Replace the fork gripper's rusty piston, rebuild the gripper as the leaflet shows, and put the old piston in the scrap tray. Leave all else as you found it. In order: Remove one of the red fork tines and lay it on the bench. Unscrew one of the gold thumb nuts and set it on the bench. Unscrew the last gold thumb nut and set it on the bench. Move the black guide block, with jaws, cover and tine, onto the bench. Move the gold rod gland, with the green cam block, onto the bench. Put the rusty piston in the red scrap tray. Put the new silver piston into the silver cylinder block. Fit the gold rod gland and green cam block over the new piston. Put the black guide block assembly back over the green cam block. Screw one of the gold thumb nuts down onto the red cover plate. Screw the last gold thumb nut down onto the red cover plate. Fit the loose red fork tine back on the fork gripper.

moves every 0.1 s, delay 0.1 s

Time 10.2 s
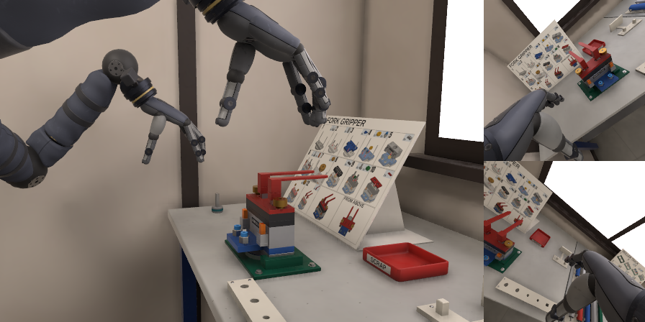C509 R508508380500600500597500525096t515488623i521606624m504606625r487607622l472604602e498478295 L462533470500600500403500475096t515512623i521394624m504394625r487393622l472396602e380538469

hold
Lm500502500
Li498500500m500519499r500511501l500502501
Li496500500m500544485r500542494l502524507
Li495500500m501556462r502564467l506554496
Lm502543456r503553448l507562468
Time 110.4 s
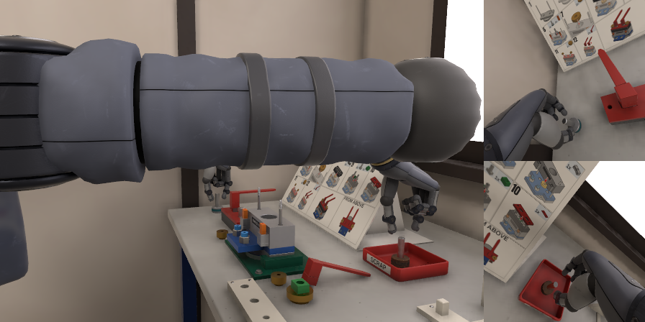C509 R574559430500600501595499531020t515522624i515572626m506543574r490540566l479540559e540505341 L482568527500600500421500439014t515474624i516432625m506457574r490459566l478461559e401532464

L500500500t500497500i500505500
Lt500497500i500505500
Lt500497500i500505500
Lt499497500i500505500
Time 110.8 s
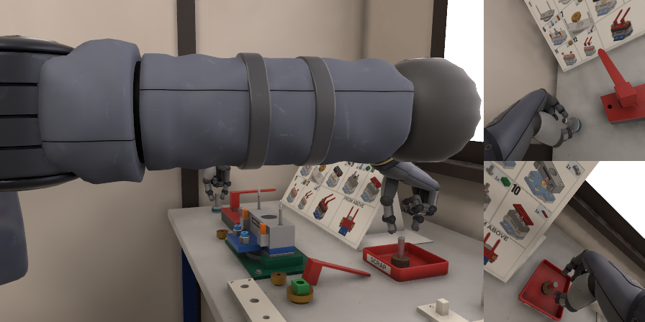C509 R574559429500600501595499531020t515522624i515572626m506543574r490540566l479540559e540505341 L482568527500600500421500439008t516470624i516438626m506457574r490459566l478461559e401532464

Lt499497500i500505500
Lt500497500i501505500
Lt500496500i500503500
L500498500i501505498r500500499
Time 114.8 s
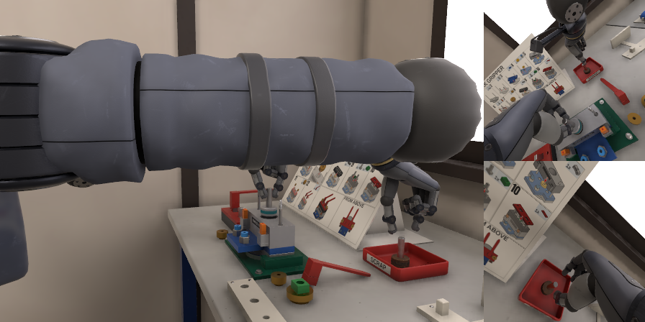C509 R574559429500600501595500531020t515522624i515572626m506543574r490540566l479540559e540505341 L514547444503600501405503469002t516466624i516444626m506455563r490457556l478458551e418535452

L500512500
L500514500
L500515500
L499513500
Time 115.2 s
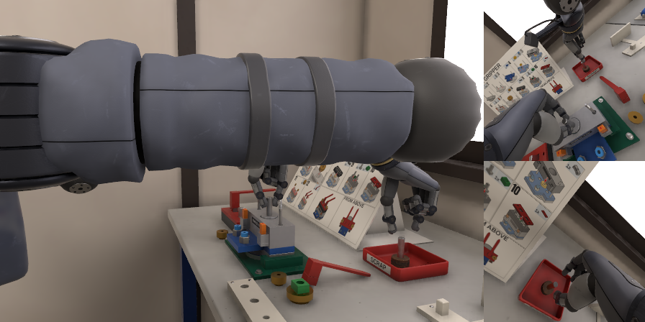C509 R574559429500600501595500531020t515522624i515572626m506543574r490540566l479540559e540505341 L514552444503600501405503470002t516466624i516444626m506455563r490457556l478458551e417538452

L499507500
hold
hold
hold
hold
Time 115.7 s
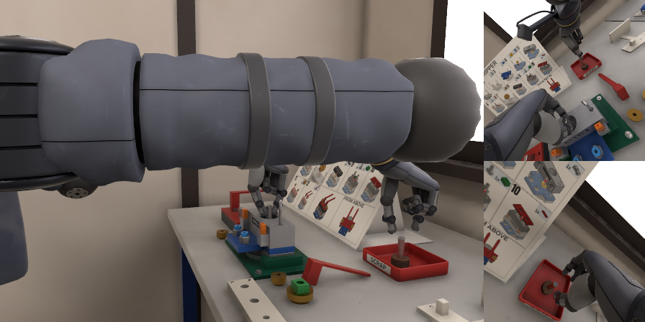C509 R574559429500600501595499531020t515522624i515572626m506543574r490540566l479540559e540505341 L513555444503600501405503470002t516466624i516444625m506455563r490457556l478458551e416540452

Lt500496499i501504499
L500500500t500501500i500501500
Lt500502500i500499500
Lt500503500i499497500
L500500500t500503500i499496500
L500499500t500507500i499489499m500500502r500501502l500501501
L500496500t500508500i500488499m500503504r500502504l500500503
L500491500t500506500i500491500m500501504r500501503l500501503
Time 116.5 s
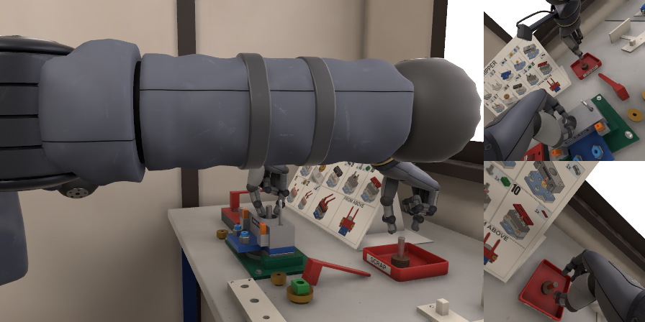C509 R574559429500600501595499531020t515522624i515572626m506543574r490540566l479540559e540505341 L514555444503600501405503470009t515471624i515439626m506455564r490458557l478458551e416539451

L500486500m500501507r500501506l501502506
R499500499 L498481501m500500506
R493500496 L487479506500499500500m500500506r500501505l500500503
R486500492t500498500i500502499 L475481513500496500500i500499500m500500502r500500502l500500502
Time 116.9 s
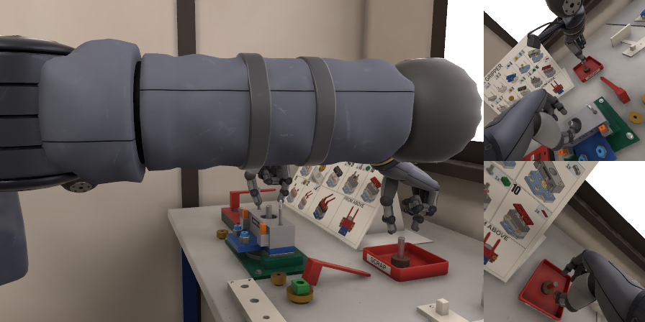C509 R574559429500600501595500531020t515522624i515572626m506543574r490540566l479540559e540505341 L513549445503600501405503469019t515477624i515430626m506457572r490459563l479461558e417537452

R474501486500500499500e503497484 L464485520500494500500m500500502r500500502
R464504480t500496500i500504500e503497479 L456489523500494501500t500501501e467500521
R459506476e502500478 L453493524500494501500e460495525
R457507474t500495500i500504500e501502480 L454496525499493501500t500501500e458495523
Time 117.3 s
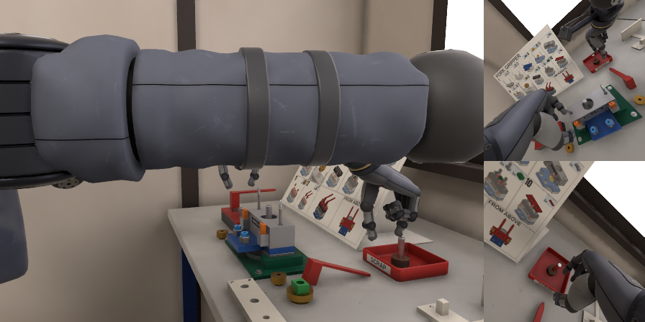C509 R562561422502600501595498530025t515519624i515575625m506543574r490540566l479540559e541505334 L496543454503600501408504462020t515477625i515429626m506457574r490460566l478461559e407536459

R457507475500500500500i500503500e501501483 L454497525499493501500
R457508475t500497500i500503500 L453497525499493501500i500499500
R457508475499500500500t500497500i500503500 L453497525500493501500t500501500
R457508475499500500500t500496500i500504500 L454497525500493501500
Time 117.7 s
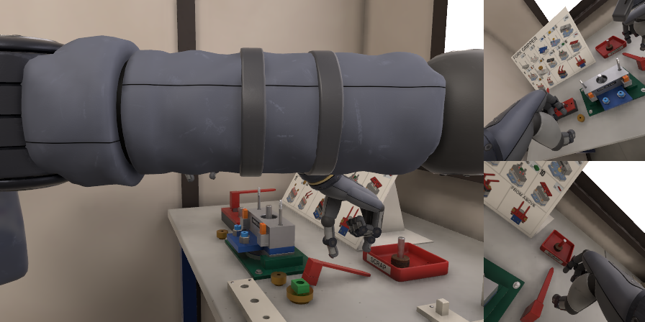C509 R543564411502600502595497530030t515515624i515578625m506543574r490540566l479540559e541506326 L476541464503600501412503452021t515478624i516428626m506457574r490460566l478461559e388536467

R459507475t500496500 L454497525499493501500
R462507477t500497500i500503500 L454497525499493501500t500501500
R471505483499500500500t500498500e500501502 L454497525500493501500
R481503489 L454497525500493501500t500501500i500499500
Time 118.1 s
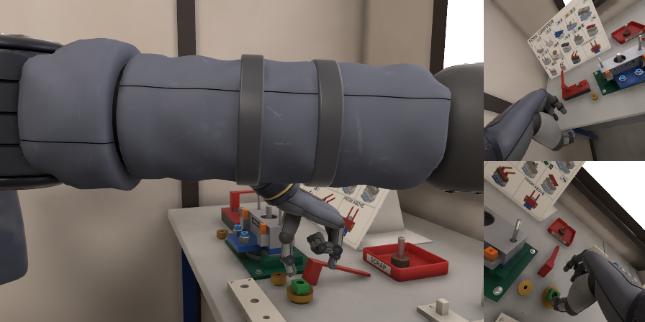C509 R526567400503600501595497530036t515511624i515582625m506543574r490540566l479540559e541508323 L455540475502600501418502443022t515479624i516428626m506457574r490460566l478461559e370536469

R491502495 L454497525499494501500
R497501499500500500500 L454497525499494501500t500501500
L454496525500493501500
L454496525500493501500t500501500i499499500
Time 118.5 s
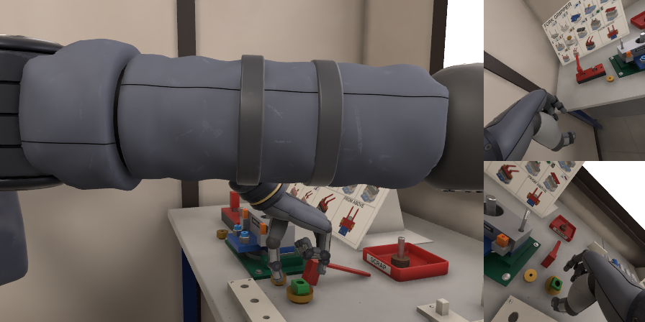C509 R522567398503600501595497530037t515511624i515583625m506543574r490540566l479540559e541508323 L435538486501600500424501435023t515480624i516427626m506457574r490460566l478461559e350534468

L455497524500493501500
L458497523500493501500e459485487
L468498517500495500500
L479498511500497500500
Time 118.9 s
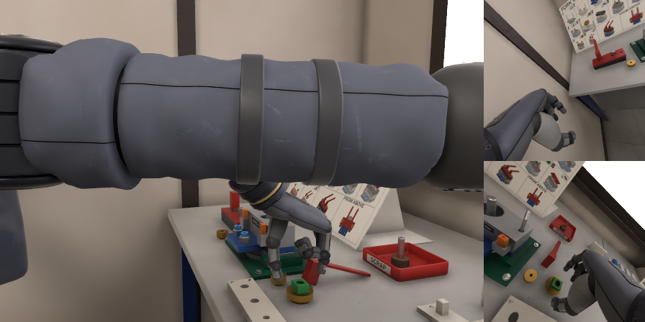C509 R522567398503600501595497530037t515511624i515583625m506543574r490540566l479540559e541508323 L415537496500600500432500427024t515480624i515426626m506457574r490460566l478461559e332529463

L490499505
hold
hold
L500500500
R500501500
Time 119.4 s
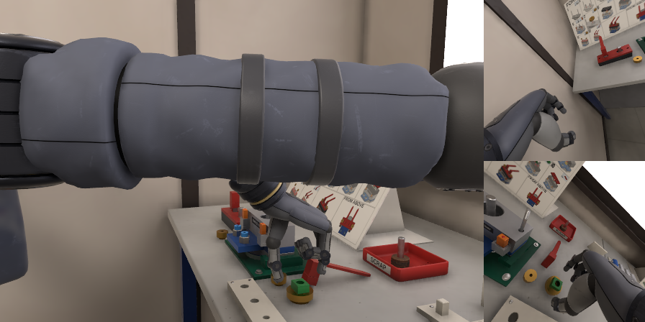C509 R522567398503600501595497530037t515511624i515583625m506543574r490540566l479540559e541508324 L412537498500600500433500426024t515480624i515426626m506457574r490460566l478461559e327526461

R500508500
R500515500500501500500t500505500i500496500
R500518500t500506500i500495500
R500516500i500495500
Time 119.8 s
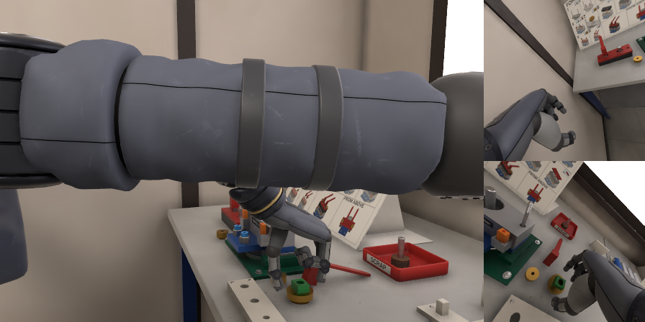C509 R522572399503600501595497530035t515513624i515581625m506543574r490540566l479540559e541510324 L412537498500600500433500426024t515480624i515426626m506457574r490460566l478461559e327526461

R500510499t500504500i500495500
Rt500503500i500495500
Rt500503500i500495500
R500500500t500504500i500495500
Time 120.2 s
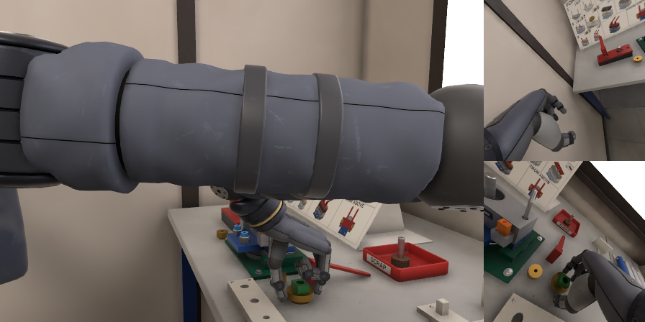C509 R523575398503600501595497529026t515518624i515575625m506543574r490540566l479540559e541512324 L412537498500600500433500426024t515480624i515426626m506457574r490460566l478461559e327526461

Rt500504500i500495500
Rt501500500i500501500
Rt501506499i501493499r500500499 L500500500
Rt502514498i502485497m500500497r500500497l500500498
Rt502520496i503479495
Rm500500497r500500497l501500497
R500499500t501521495i502479494m500500497r500500497
R500493500m500500497l501501498
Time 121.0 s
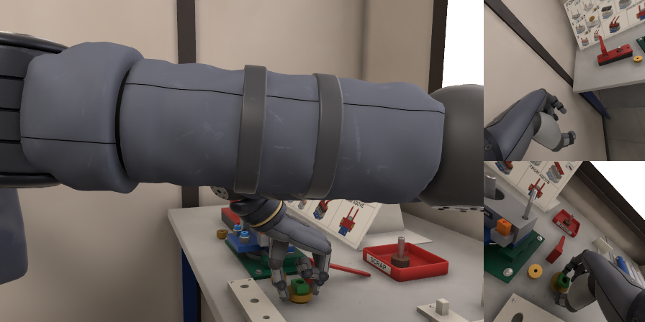C509 R523575398503600501596497529021t515521624i516571625m506543571r490540563l479540557e541512324 L412537498500600500433500426024t515480624i515426626m506457574r490460566l478461559e327527461

R500484502m500500497r500500497l500500498
R498475509t502521495m500500497l500500498
R496467517m500500497r500501497l500500498e500485518
R495463524e500481525
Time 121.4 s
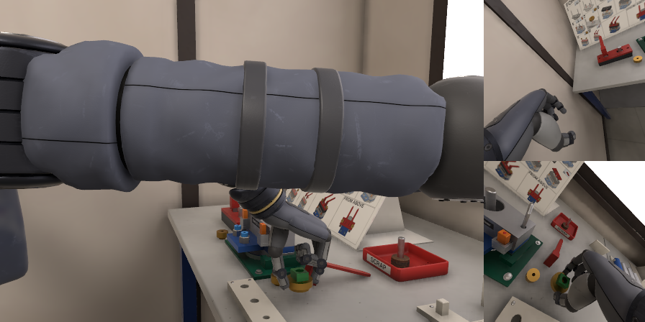C509 R522569400503600501596497529021t515521624i514571625m506543567r490540560l479540554e541510326 L412537498500600500433500426024t515480624i515426626m506457574r490460566l478461559e327527461

R494462530m500500497r500501498l500501498e498482530
R493463531e496484532
R494462531m500501498r500501498l500501498e495482530
R494463532e492482532
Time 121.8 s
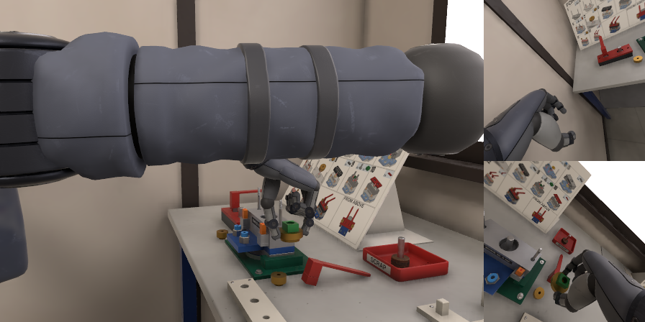C509 R520553412503600501596497529021t515521624i514571625m506543564r490541558l478541552e540502338 L412537498500600500433500426024t515480624i515426626m506457574r490460566l478461559e327526461

R493466534e491476530
R492479539500499500500t501521495m500501500r499501499e487476534
R491493544e485487538
R491508543e485500537
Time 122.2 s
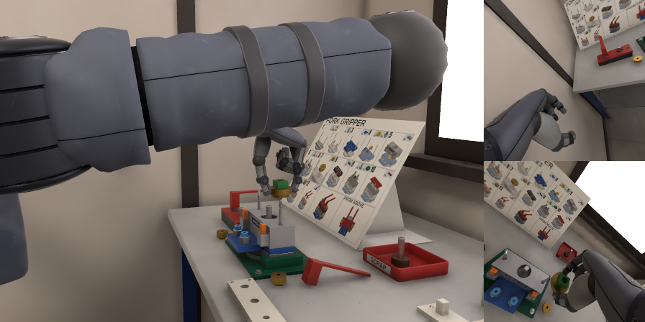C509 R517540428503600501595497530022t515521624i514571625m506544563r490542556l478541551e536492352 L412537498500600500433500426024t515480624i515426626m506457574r490460566l478461559e327527461

R492518538
R496519524
R498516510
R500510501
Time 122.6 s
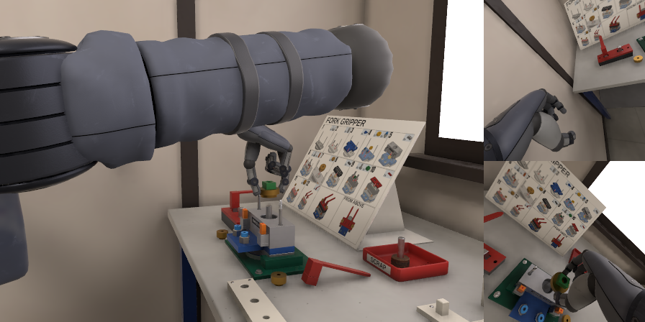C509 R513544443503600500595497530022t515521624i514571625m506545563r490542556l478541551e530494366 L412537498500600500433500426024t515480624i515426626m506457574r490460566l478461559e327527461

hold
hold
hold
hold
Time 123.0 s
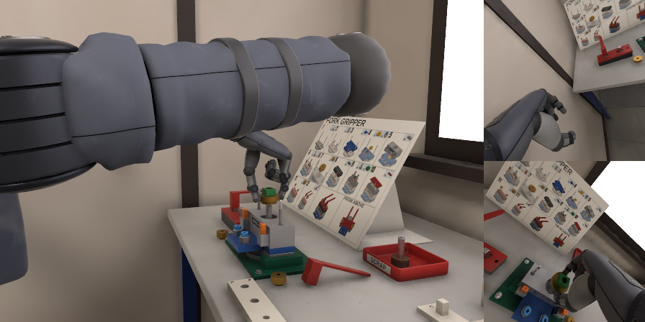C509 R513548444503600501595497530022t514521624i514571625m506545563r490542556l478541551e530496367 L412537498500600500433500426024t515480624i515426626m506457574r490460566l478461559e327527461

R500499500
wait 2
R500500499502500501500
R500502499504500501500
R501504499504500501500
R500506499
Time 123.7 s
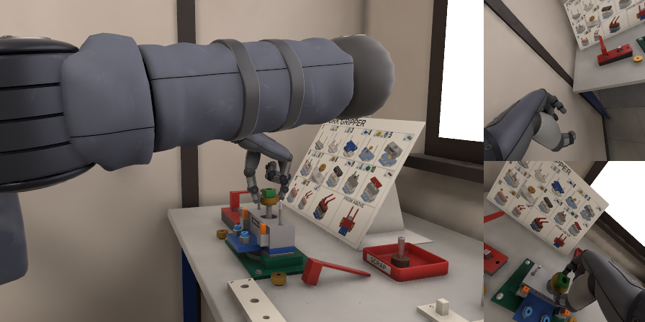C509 R513548444502600504595497530022t514521624i514571625m506545563r490542556l478541551e531497365 L412537498500600500433500426024t515480624i515426626m506457574r490460566l478461559e327527461

R500508500
R500510500
R500511500
R500511499
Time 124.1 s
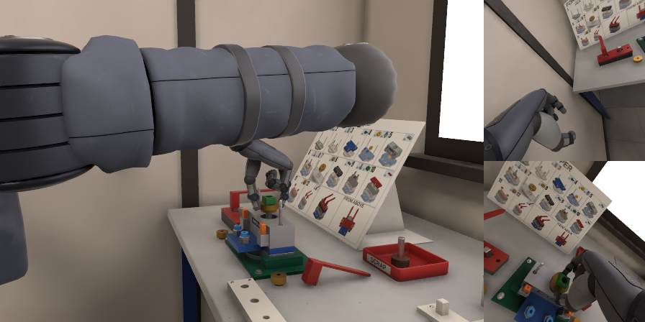C509 R513553444501600505595497530022t514521624i514571625m506545563r490542556l478541551e531499365 L412537498500600500433500426024t515480624i515426626m506457574r490460566l478461559e327527461

R500509499
R500506500
R500503500
hold
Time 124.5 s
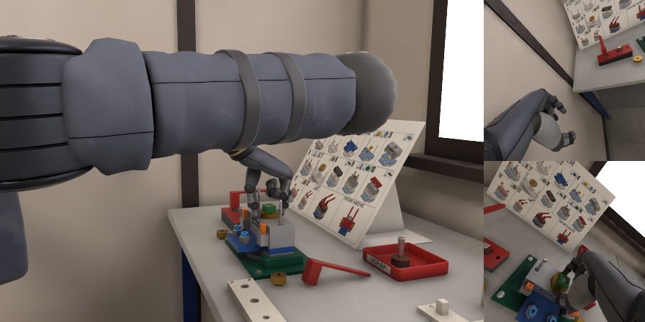C509 R513556444501600506595497530022t514521624i514571625m506545563r490542556l478541551e531501365 L412537498500600500433500426024t515480624i515426626m506457574r490460566l478461559e327527461

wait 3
Rt501511498i502490498
R500500500t500499500i500499500
Rt500498500i500501500
Rt500497500i500502500
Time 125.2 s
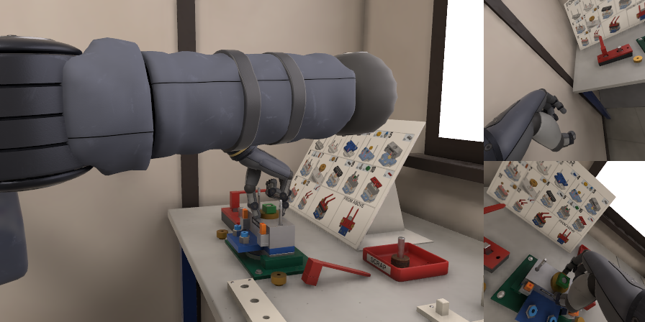C509 R513556444501600505595497530024t514520624i515572625m506545563r490542556l478541551e531501365 L412537498500600500433500426024t515480624i515426626m506457574r490460566l478461559e327527461

Rt500497500i500503500
Rt500493500i500508500m500499503r500499502l500499501
Rt501489500i500509500m500499507r501497503l501497503
R500498500t501493500m500498507r500499506l501498505
R500490500t501497500m500499507r500499504l501499503
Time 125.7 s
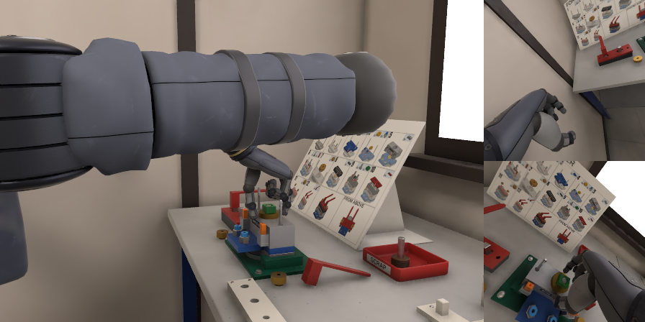C509 R513556444501600505595497530034t514513624i514580625m506544566r490541558l478540552e531501365 L412537498500600500433500426024t515480624i515426626m506457574r490460566l478461559e327527461

R500482500m500500505r500500503l500500502e501488497
R500479500r500500502l500501503
R500480499r500500502
R500487500r500500502l500500503
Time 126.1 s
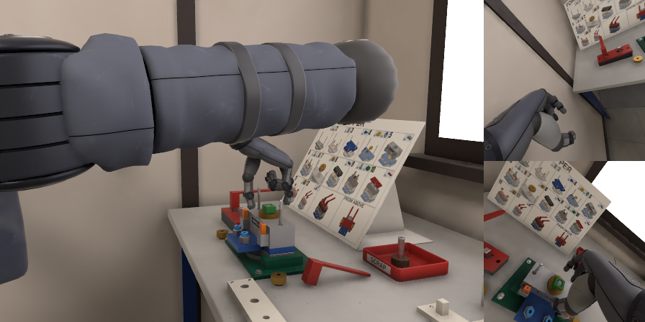C509 R513551444501600506595497530038t515510624i514583625m506543573r490540562l478539556e531497365 L412537498500600500433500426024t515480624i515426626m506457574r490460566l478461559e327526461

Rr500500502
Rr500500502
Rr500500502l501500501
hold
hold
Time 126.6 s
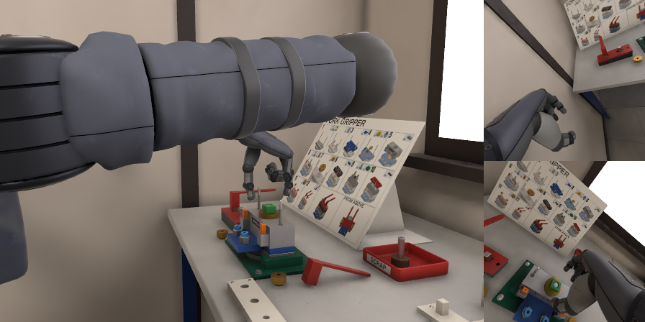C509 R513547444501600506595497530038t515510624i514583625m506543574r490540566l479539560e531496365 L412537498500600500433500426024t515480624i515426626m506457574r490460566l478461559e327526461

Ri501502500m500500501
Rt500495501i502507501m499501512r500499505l500499501
Rt500487501i504514501m498509532r499501525l501497513
Rt500481499i505519499m498538547r497526550l499509537
Rt500483497i505514498m498560538r497554551l495541547
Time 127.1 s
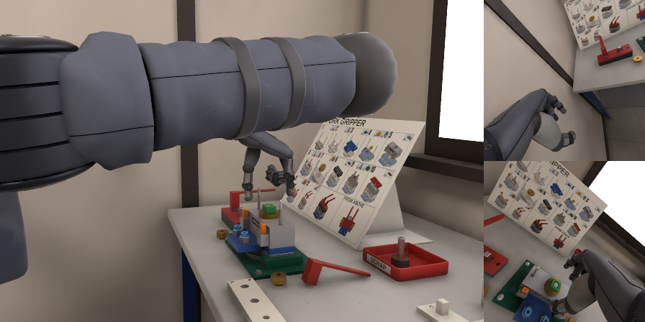C509 R513547444501600506595497530054t515501626i517594626m505546596r490538581l480536567e531496365 L412537498500600500433500426024t515480624i515426626m506457574r490460566l478461559e327526461

Rt500490498i503509498m500546521r498564530l492567528
Rm500527503r500538508l491557506
Rm500511500r501519498l498527495
Rm500508499r500508498l500508496
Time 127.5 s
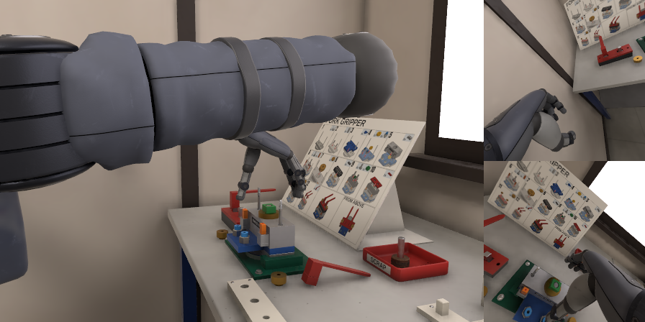C509 R513547444501600505595497530096t515488623i521606624m504600626r487599623l471600605e531496365 L412537498500600500433500426024t515480624i515426626m506457574r490460566l478461559e327526461

R499501503501499500500t500501500i500498500m500503499r500505498
R497503510502499501500r500502499
R493507521502500502500t500505502i500499501m500499500r500496500l500498501
R489511533504500502500t500503501i500497501m500496500
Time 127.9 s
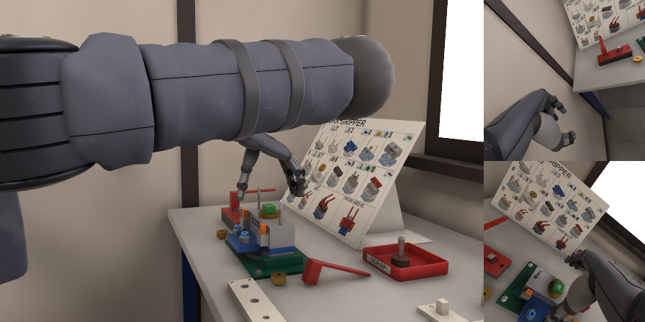C509 R512548447500600507595497531096t515489623i521604624m504605625r488605621l472604602e531497366 L412537498500600500433500426024t515480624i515426626m506457574r490460566l478461559e327526461

R486515541505500502500t500507501i500493501m500494500r500495500e482508528
R486516544505500502500r500495500
R486515545506500502500t500505500i500494500m500495500r500495500l500495503
R485515545507500503500t500504500i500496500m500494500r500495500
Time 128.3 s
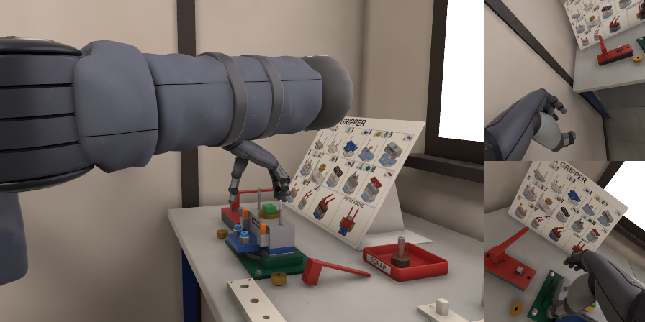C509 R506554465497599514595499531087t515496624i521597625m504599625r488599621l472601604e523501377 L412537498500600500433500426024t515480624i515426626m506457574r490460566l478461559e327527461

R486515545507500503500t500505500i500495500r500495500l501495503
R486515544506499502500t500505500i500494500m500495500r500495500
R488513537505499501500t500505500i500495500m500495500r500495500l501496502e472509523
R492508525504500501500t500504500i500496500m500495500r500495500l500496502
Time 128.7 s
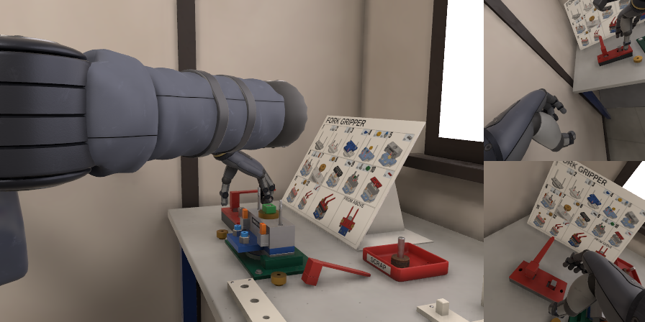C509 R500561485493597522595500532075t515502624i521591625m504593625r488593621l473594607e511507390 L412537498500600500433500426024t515480624i515426626m506457574r490460566l478461559e327527461

R496504514t500512500i500494500r500497500
Rt500502500i500499500
R500500501501500500500
hold
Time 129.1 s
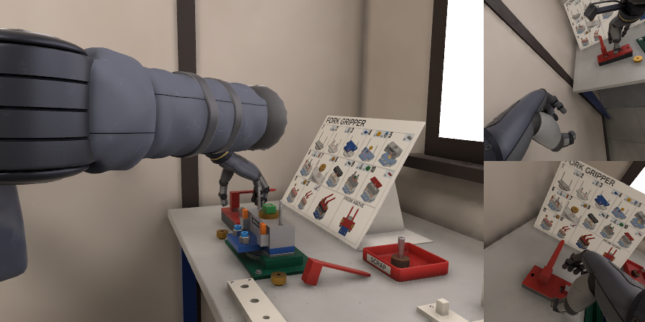C509 R498562490492597524595500531064t515509625i521586625m504589625r488589621l473589609e504509394 L412537498500600500433500426024t515480624i515426626m506457574r490460566l478461559e326526461

hold
hold
R500507501
R499515503
R497522506
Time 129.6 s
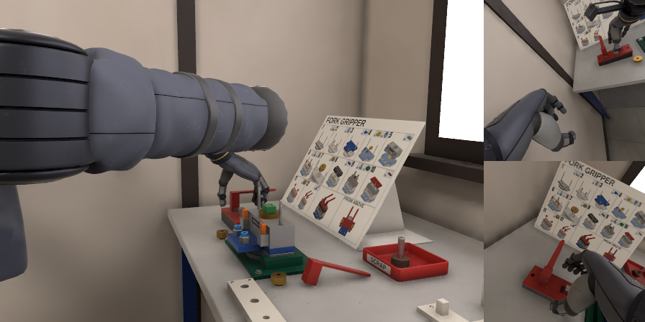C509 R498563491492597525595500531068t515506624i521588625m504589625r488589621l473589609e504510394 L412537498500600500433500426024t515480624i515426626m506457574r490460566l478461559e326526461

R497524507t500504500i500495500m500496500r500496500l500498500e489520505
R497522505m500495500r500495500l500497500e490519505
R498517504t500505500i500495500m500495500r500495500l499498500
R500509502t500504500i500495500m500495500r500495500l499501499
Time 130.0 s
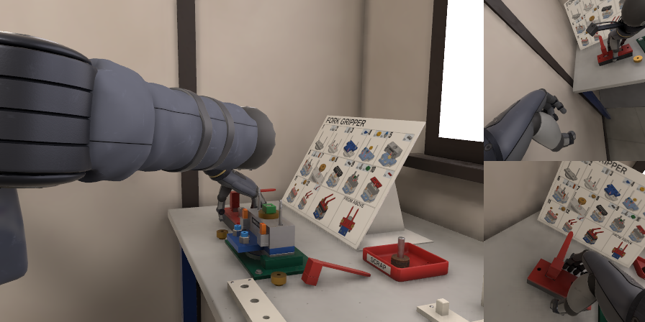C509 R497573493492597524595500531062t515508624i521584625m504586625r488586621l474585610e500517396 L412537498500600500433500426024t515480624i515426626m506457574r490460566l478461559e327527461

Rt500504500i500495500m500495500r500495500l499507498
Rt500504500i500495500m500495500r500495500
Rt500504500i500495500m500495500r500495500
Rt500504500i500495500m500495500r500495500
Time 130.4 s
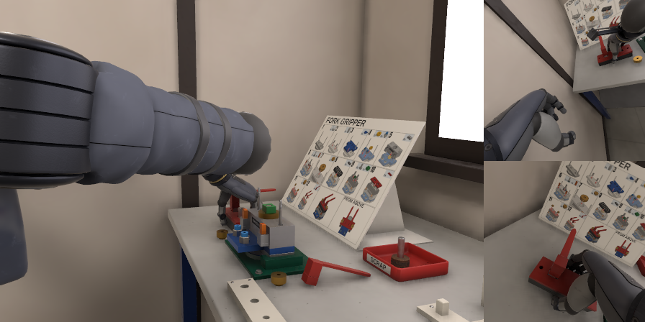C509 R497575494492597525595500531052t515513624i521579625m504580625r488581621l473586610e499518396 L412537498500600500433500426024t515480624i515426626m506457574r490460566l478461559e327527461

Rt500504500i500501500m500495500r500495500
R499500500t500506500i500497500m500499500r499494500
Rt501521496i500489498m500495499r500496500l499501500
Rt503535490i499480496m500491497
Rt503539487i499479495m500489497r500495499
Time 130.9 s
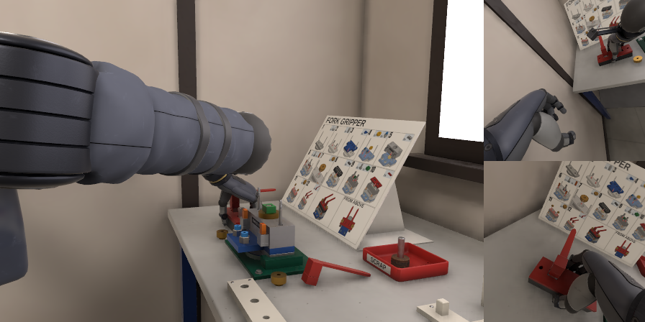C509 R497575494492597524595500531045t515517624i521577625m504577625r488577622l473588609e499518396 L412537498500600500433500426024t515480624i515426626m506457574r490460566l478461559e327527461

R499499500t504539487i499477495m500487497
R500493500i500476494
R501485499
R503471494t503538487
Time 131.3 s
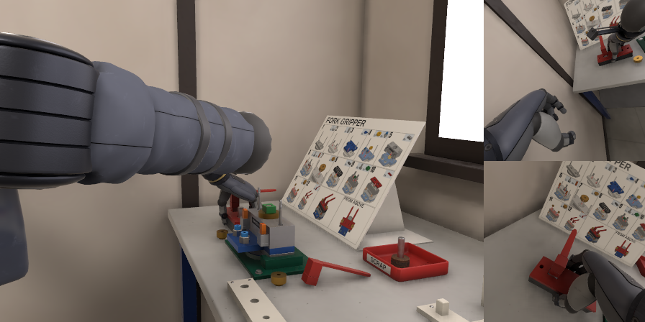C509 R497575494492597524595500532044t516518624i521577625m504577625r487577622l472589609e499518396 L412537498500600500433500426024t515480624i515426626m506457574r490460566l478461559e327527461

R504461488
R506454482
R507454479e523476486
R508456478e522475485
